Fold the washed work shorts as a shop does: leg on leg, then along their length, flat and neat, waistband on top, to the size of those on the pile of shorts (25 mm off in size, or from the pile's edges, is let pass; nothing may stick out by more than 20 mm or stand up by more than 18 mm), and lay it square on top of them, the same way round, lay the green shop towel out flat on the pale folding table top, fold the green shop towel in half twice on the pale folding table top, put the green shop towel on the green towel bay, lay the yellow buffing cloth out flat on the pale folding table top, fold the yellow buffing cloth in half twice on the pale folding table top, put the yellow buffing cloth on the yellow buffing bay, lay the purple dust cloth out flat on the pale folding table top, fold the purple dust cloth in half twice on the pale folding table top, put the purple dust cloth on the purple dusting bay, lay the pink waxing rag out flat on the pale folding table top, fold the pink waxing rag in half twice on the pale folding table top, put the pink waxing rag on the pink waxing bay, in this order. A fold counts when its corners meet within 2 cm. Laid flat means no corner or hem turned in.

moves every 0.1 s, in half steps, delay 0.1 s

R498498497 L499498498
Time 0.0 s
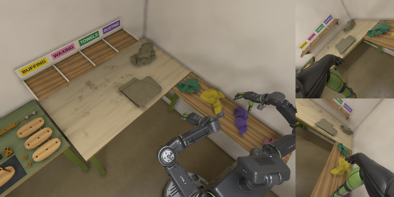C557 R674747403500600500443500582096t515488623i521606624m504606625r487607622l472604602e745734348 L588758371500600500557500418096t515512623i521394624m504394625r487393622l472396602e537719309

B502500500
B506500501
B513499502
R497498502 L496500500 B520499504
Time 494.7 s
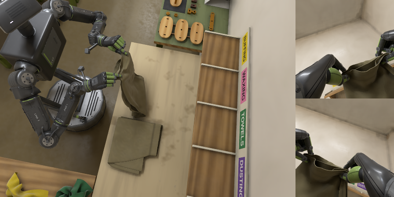C569 R477742366593530521532405495000t515538626i517555627m506545563r489543556l478542551e388781295 L483742401579529447468595505000t515464626i516448626m506455563r490457556l478458551e433791496

R537446492503502518500 L534448494505500518500
R535446492503502520500 L534448494503500518500
R534444494503500520500 L532448496503500520500
R532444494503500520500e542436501 L528446496503500520500
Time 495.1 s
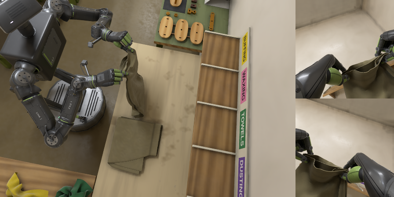C569 R485732365588543522545411492000t515538626i517555626m506545563r489543556l478542551e400770295 L491732399574542448455589508000t515464626i516448626m506455563r490457556l478458551e444779491

R528444496505500520500 L528442498505500520500
R526446500505500518500 L526444498505500520500
R526446498503500518500 L526446498503498518500e530434478
R526446496503500520500 L524444500503498518500
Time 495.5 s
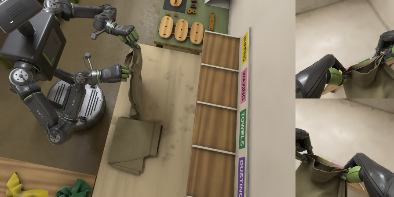C569 R492720364580556523559420489000t515538626i517555626m506545563r489543556l478542551e410754297 L498720398566556450441580511000t515464626i516448626m506455563r490457556l478458551e454762485

R524442496505500520500 L522442499505500520500
R520440497505500518500 L520440497503500520500
R520440497503500518500e527440520 L520440497503500518500
R520440499503500518500 L520440497503500518500
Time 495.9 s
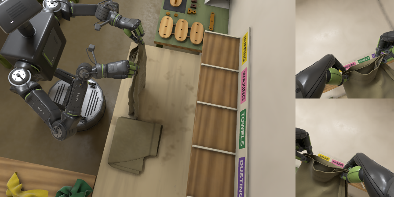C569 R497710363571565525569429487000t515538626i517555626m506545563r489543556l478542551e416745300 L503710397558565451431571512000t515464626i516448626m506455563r490457556l478458551e457751480

R514440499503500516500 L518440497503500516500
R508446499503500514500 L512446499503500514500
R504456498501502512500 L506456500503500512500
R502468500501502508500 L502468500501500508500
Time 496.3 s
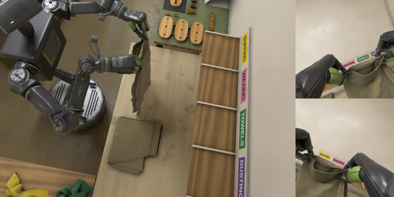C569 R500699362563573527578439486000t515538626i517555626m506545563r489543556l478542551e421733305 L506699396549573453422561514000t515464626i516448626m506455563r490457556l478458551e459738474

R500482500502500504500 L500482500
R498492500 L500492502
L498496502
hold
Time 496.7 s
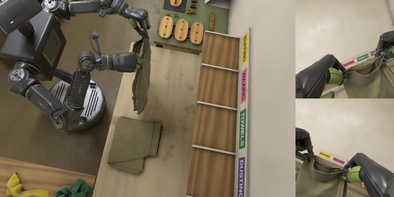C569 R501696362560575527580442486000t515538626i517555626m506545563r489543556l478542551e422729307 L507696396547575453421559515000t515464626i516448626m506455563r490457556l478458551e459733471

hold
hold
R496496502 L496496504
R494494504 L494496504
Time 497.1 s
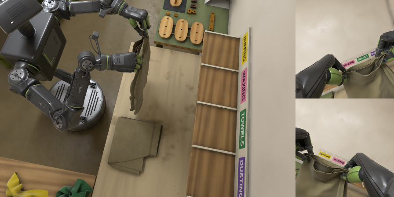C569 R501696362560575527580441485000t515538626i517555626m506545563r489543556l478542551e422729307 L507696396547575453421559515000t515464626i516448626m506455563r490457556l478458551e459733471

R492494503
hold
hold
hold
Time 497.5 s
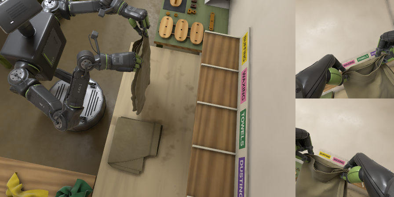C569 R500696362560575527580441485000t515538626i517555626m506545563r489543556l478542551e422729307 L506696397547575453421559515000t515464626i516448626m506455563r490457556l478458551e459733472

hold
hold
hold
hold
